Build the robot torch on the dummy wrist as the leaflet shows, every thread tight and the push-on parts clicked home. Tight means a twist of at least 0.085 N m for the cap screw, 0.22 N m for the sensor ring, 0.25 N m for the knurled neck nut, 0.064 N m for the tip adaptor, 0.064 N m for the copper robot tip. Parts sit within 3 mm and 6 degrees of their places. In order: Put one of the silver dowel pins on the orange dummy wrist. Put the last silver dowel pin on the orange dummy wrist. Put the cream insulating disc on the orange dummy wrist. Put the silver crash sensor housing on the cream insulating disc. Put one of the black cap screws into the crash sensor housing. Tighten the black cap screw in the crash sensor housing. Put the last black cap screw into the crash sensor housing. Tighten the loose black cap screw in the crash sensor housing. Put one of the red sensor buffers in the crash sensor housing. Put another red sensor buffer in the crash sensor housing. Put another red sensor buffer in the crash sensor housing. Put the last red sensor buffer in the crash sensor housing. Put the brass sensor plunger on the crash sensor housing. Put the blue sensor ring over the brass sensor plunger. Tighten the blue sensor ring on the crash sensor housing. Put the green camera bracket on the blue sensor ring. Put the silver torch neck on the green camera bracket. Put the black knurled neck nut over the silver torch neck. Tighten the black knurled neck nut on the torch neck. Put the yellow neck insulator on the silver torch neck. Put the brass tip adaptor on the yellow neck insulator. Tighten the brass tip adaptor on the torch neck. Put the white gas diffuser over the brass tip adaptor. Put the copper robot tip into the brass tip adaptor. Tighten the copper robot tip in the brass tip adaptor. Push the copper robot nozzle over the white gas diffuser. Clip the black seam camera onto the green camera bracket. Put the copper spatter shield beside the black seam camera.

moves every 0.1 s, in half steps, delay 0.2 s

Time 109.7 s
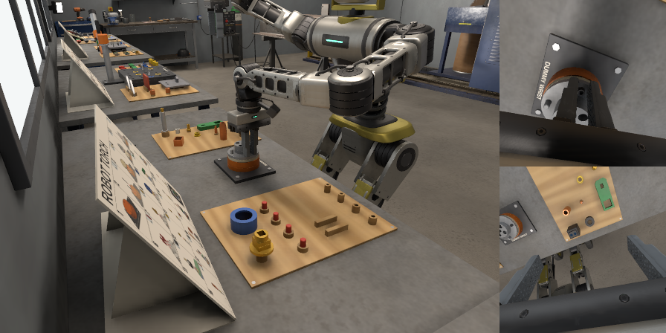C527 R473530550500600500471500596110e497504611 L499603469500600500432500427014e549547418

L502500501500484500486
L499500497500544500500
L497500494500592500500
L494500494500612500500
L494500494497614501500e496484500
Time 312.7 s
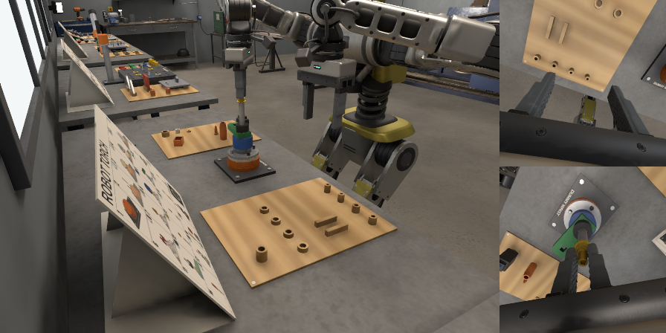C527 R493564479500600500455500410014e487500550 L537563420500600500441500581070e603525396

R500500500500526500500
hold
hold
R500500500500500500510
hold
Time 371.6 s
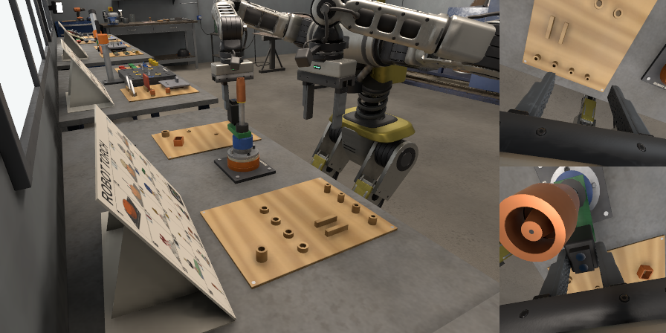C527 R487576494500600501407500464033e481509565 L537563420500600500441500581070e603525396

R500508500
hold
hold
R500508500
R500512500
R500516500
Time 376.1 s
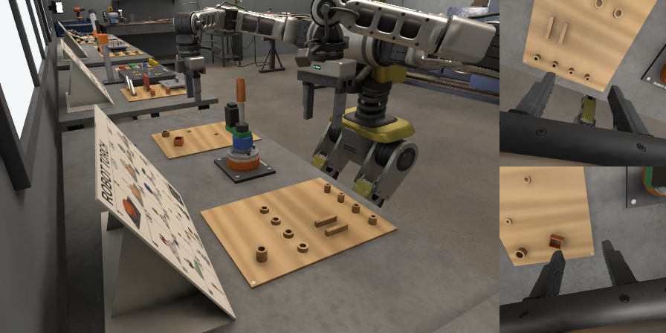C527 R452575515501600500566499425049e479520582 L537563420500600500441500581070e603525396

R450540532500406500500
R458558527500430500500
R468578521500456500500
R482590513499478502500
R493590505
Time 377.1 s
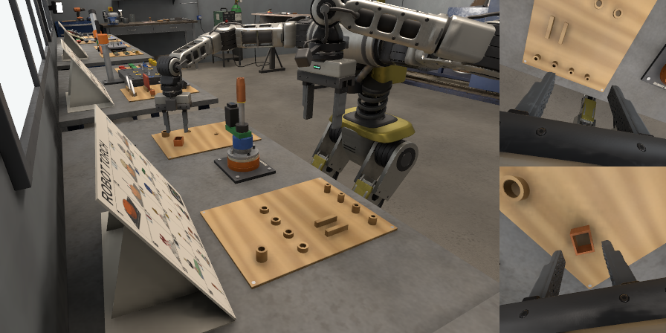C527 R437606525500600500600500499049e478535582 L537563420500600500441500581070e603525396

hold
R500502500
R499516502
R501530503
R501534503502498501500
R500530500
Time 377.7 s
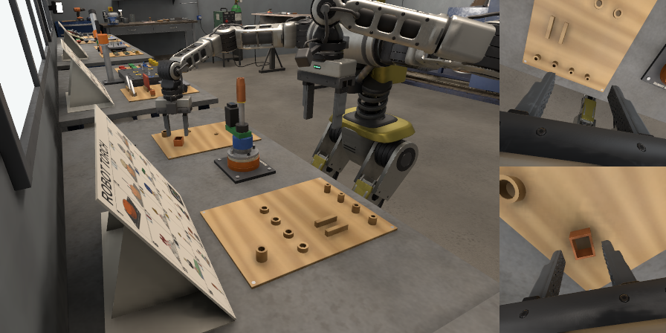C527 R437610525500600499600500498049e478537582 L537563420500600500441500581070e602525396

R500518500
hold
hold
R500500500500500500460
R500500500500500500460
R500500500500500500460
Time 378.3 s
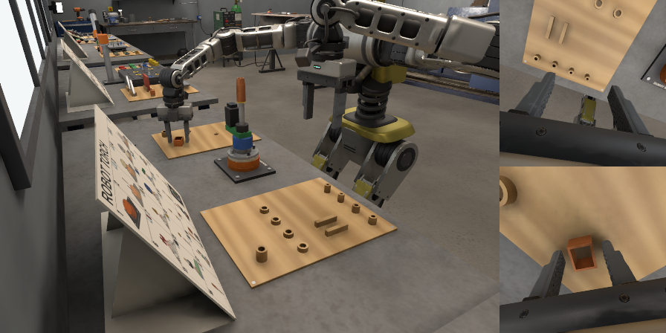C527 R437614526500600500600500499049e478538581 L537563420500600500441500581070e602525396

R500500500500500500490
R500500500500500500490
R500500500500500500490
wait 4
R504478497
R508456493500506500500
R523442483498536499500
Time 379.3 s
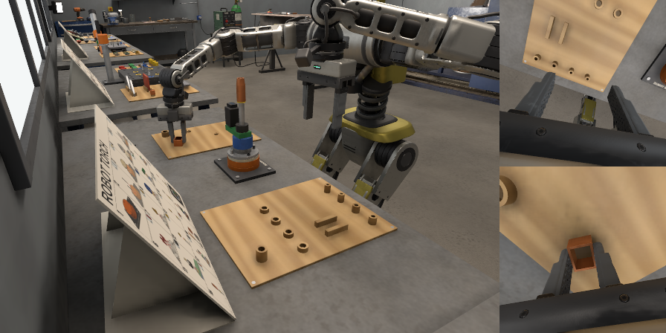C527 R437612525500600500600500499028e478538581 L536563420500600500441500581070e602525396

R541438475499568497500
R553434465501588498500
R559434459500596500500
R563434457500598500500e500460491
R564432458501600498500
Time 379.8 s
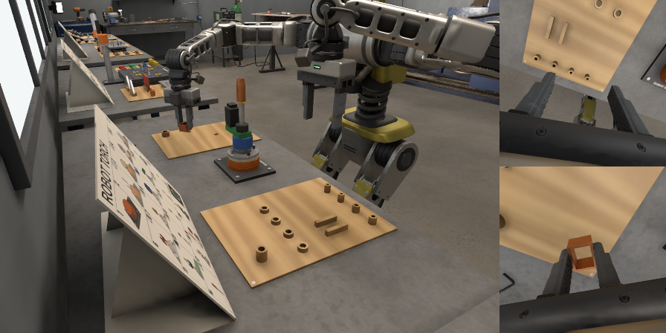C527 R448595518500600500581500441028e478530583 L537563420500600500441500581070e602525396

R563432457501600498500
R563434457500600500500
R563434457500600500500
R563432457500600500500
R563432457500600500500e508450465
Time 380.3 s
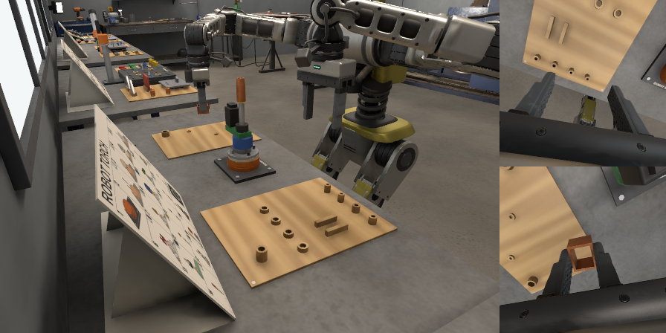C527 R466577506500600500499500400028e479519577 L537563420500600500441500581070e602525396

R562434459498600499500e511446463
R562434459498598499500
R557444463501590498500
R542486473501566498500
R525530484498542499500
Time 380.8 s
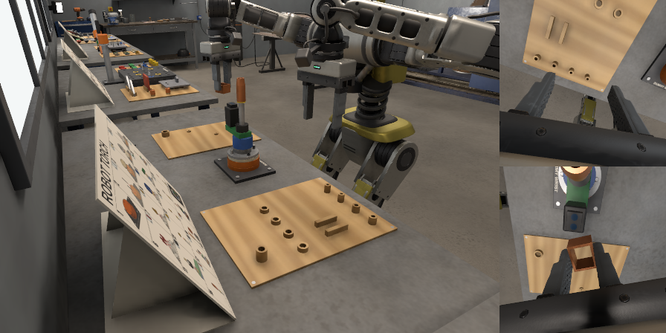C527 R483559495500600500421500439028e482506567 L537563420500600500441500581070e602525396

R511546492498520499500
R504540497
R500524500500500500500
hold
hold
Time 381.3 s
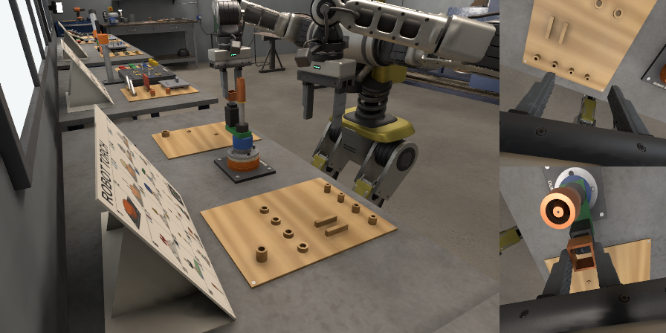C527 R486568493500600500410500455028e481508565 L537563420500600500441500581070e603525396

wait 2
R500504500
R500508500
R500510500
R500510500
R500510500
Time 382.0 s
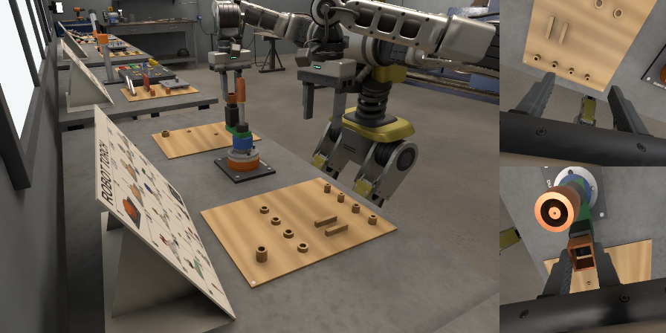C527 R486569493500600500411500455028e481509565 L537563420500600500441500581070e603525396

R500512500
R500510500
R500506500
hold
hold
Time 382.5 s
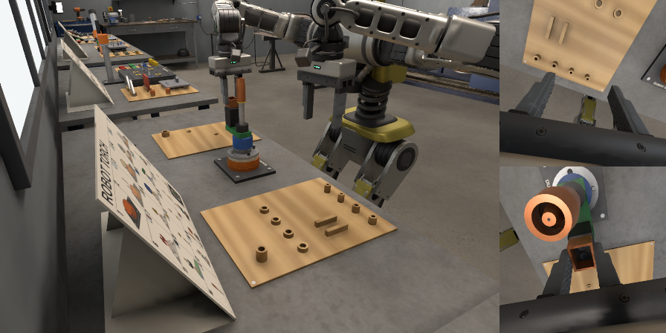C527 R486572493500600500411500455028e481510565 L537563420500600500441500581070e603525396

R500506500
R500512500
R501516498
R501520498
hold
hold
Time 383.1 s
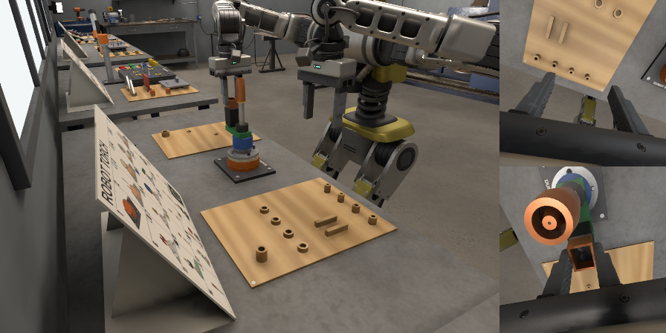C527 R486572493500600499410499455028e481510565 L537563420500600500441500581070e602525396

R500512500
R500506500
R501500498
R501494498
R500494500
hold
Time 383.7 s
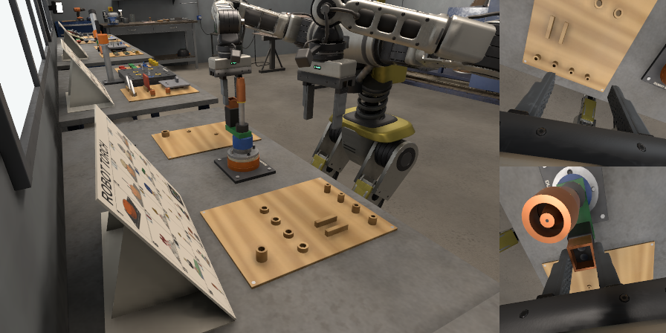C527 R486572493500600500411500455028e481510565 L537563420500600500441500581070e603525396

R500494500
hold
R500496500500500500518
R500498500
R500502500
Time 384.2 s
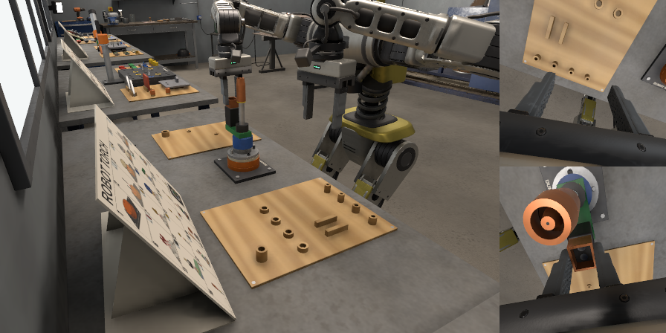C527 R486572493500600500411500455031e481510565 L537563420500600500441500581070e603525396

hold
hold
hold
R500480500
R500458504
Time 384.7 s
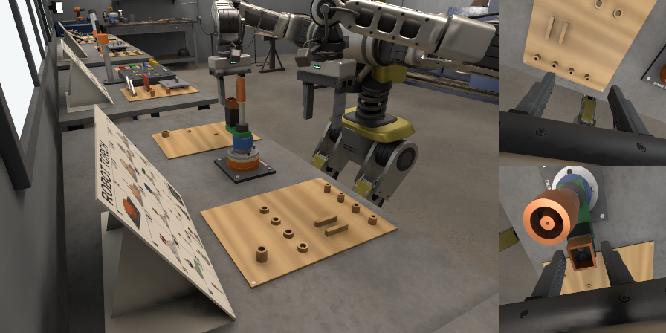C527 R486571493500600500410500455046e481510565 L537563420500600500441500581070e603525396

R495446525
R489448549
R481464581
R473482606
R471490619e520510614
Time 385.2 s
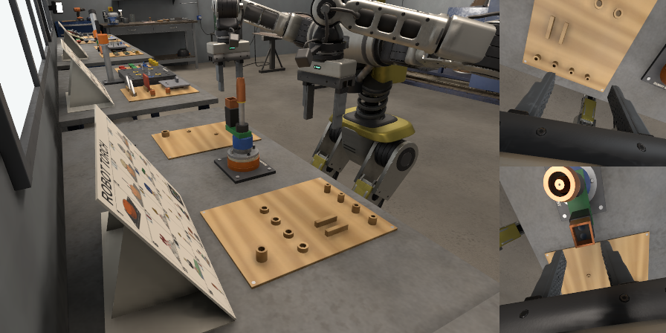C527 R484560500500600500411500455046e482506576 L537563420500600500441500581070e603525396

R471490619e529514609
R475492607e531520597
R478494593
R484494571
R488496546
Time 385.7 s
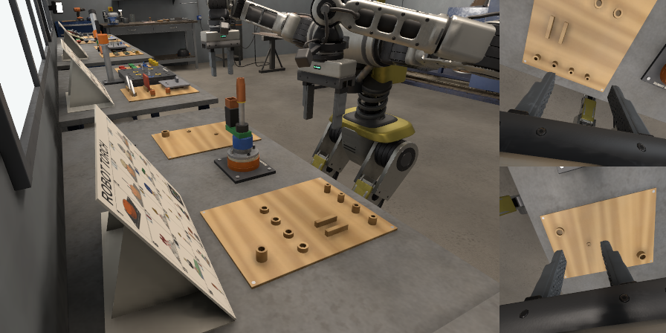C527 R477557531500600499411500455046e489511604 L537563420500600500441500581070e603525396

R495500522
R498500508
hold
hold
hold
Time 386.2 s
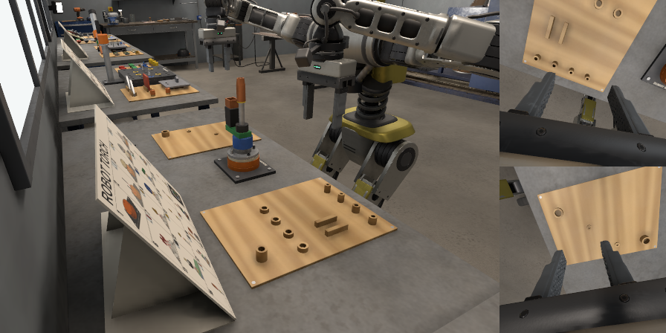C527 R474556540500600500411500455046e492513609 L537563420500600500441500581070e603525396

hold
hold
hold
hold
hold
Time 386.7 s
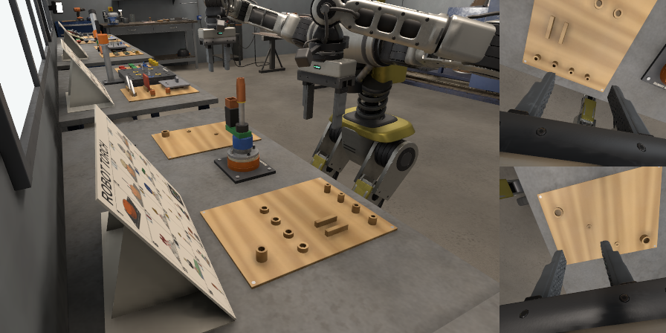C527 R474556540500600500411500455046e491513609 L537563420500600500441500581070e603525396

hold
hold
hold
hold
hold
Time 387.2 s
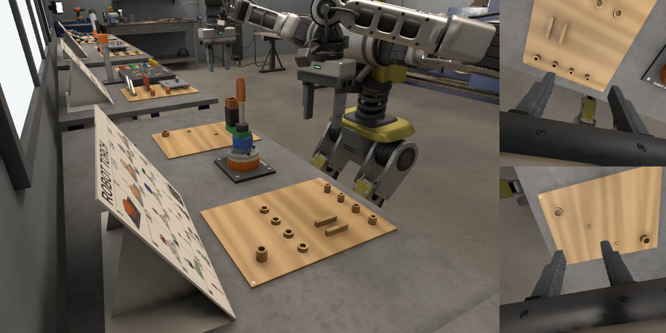C527 R474556540500600500411500455046e491513609 L537563420500600500441500581070e603525396

done
